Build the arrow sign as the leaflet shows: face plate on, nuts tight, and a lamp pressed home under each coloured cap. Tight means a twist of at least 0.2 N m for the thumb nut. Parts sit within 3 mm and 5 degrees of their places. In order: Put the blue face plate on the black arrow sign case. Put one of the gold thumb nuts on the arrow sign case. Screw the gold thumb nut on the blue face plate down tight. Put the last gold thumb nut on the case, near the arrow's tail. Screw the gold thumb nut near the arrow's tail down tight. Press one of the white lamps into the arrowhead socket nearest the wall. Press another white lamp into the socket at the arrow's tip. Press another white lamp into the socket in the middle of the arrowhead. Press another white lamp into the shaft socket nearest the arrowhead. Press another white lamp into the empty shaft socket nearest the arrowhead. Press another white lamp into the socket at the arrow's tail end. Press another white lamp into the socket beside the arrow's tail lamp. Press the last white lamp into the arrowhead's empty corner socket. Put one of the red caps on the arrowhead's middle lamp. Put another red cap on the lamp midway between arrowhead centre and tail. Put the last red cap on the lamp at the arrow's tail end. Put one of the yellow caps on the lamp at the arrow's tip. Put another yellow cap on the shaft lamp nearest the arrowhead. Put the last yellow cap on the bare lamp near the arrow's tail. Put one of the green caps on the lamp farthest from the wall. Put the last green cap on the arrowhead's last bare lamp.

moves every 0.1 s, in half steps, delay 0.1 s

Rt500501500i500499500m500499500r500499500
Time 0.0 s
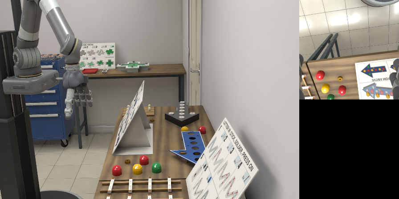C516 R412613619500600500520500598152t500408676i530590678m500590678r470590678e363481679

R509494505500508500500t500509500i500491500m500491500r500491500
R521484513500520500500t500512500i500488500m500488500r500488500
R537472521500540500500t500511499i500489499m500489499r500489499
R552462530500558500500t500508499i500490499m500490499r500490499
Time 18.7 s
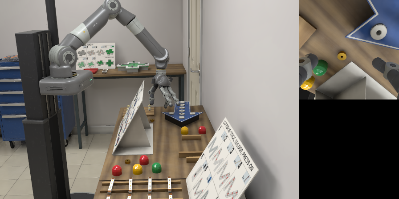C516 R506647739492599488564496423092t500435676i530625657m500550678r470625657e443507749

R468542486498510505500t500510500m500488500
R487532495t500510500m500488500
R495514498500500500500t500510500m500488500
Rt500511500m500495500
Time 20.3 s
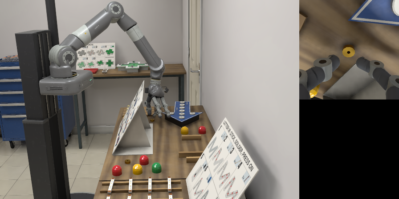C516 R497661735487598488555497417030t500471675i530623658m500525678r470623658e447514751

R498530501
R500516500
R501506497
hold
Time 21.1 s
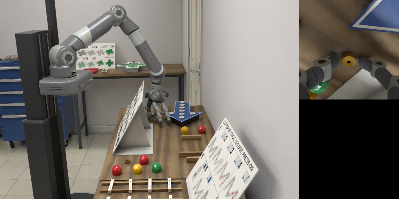C516 R497667735487598489555498417033t500470676i530624657m500526678r470624657e450518751

Rt500504500m500495500
Rt500504500
Rt500505500
Rm500498500
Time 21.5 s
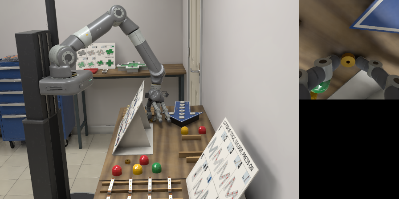C516 R497667735486598489555498417025t500472676i530624657m500520678r470624657e450518751

Rt500505500
Rt500505500m500499500
Rt500503499m500495498r500500501
Rt500507498i500496503m500488496r500498503
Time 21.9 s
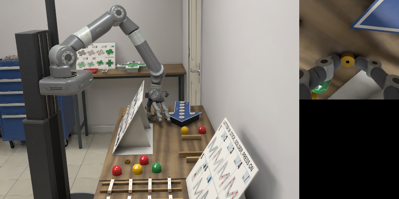C516 R497667735486598489555498417023t500473676i530624657m500520678r470624657e450518751

Rt500511496i500493506m500483493r500493506
R501502497497498499500t500512496i500493506m500484494r500493506
R501482497497494499500t500513496i500492506r500492506
R499460498497484499500i500492506r500492506
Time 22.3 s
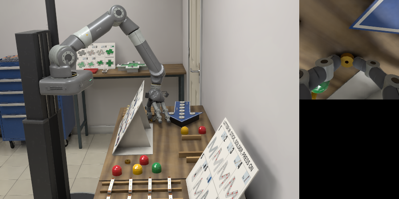C516 R497667735487598488556498417019t500474676i530618663m500516677r470619662e450518751

R498442501497454499500t500511497i500492506m500488496r500492506
R499436503498428501500t500507498i500492505m500493498r500492505
R501438508500418500500t500506498i500492505m500493498r500492505
R503444512500416500500t500507498i500494504m500491497r500492505
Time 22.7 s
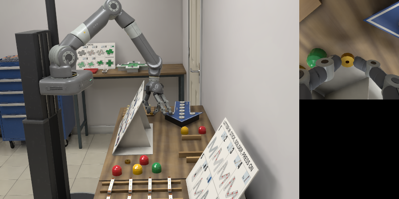C516 R497654735493598484584497446020t500475676i530608670m500518678r470609669e444509749

R502448514498416501500t500508498i500493504m500488496r500492505
R504454520498418501500t500509497i500495502m500487495r500492504
R507462527498418501500t500510497i500498501m500485494r500495502
R510470533500416500500t500511496i500497501m500484493r500497501
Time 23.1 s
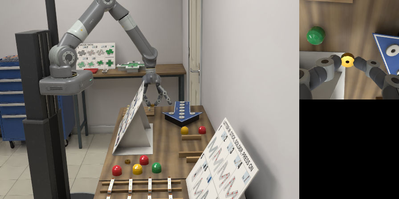C516 R498644738503598482600497499020t500475676i530601674m500517678r470601674e436498744

R514478538500418500500i500496502m500484494r500496501
R515486539500418500500i500497501
R516492541500418500500t500512496i500497501m500484494
R517498540500418500500i500497501
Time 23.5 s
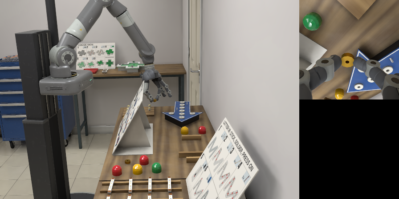C516 R502639748514598489575497566019t500475676i530597675m500517678r470594676e434493738

R523500538500418500500
R528500534500418500500
R533500527501416502500
R541500519501416502500
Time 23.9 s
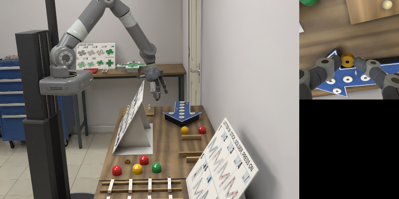C516 R507639756518598498520498598019t500475676i530595676m500517678r470594676e439493730

R548500510502418499500
R549500503502418499500e549528427
R550498494503418501500e549534422
R552500489503420501500
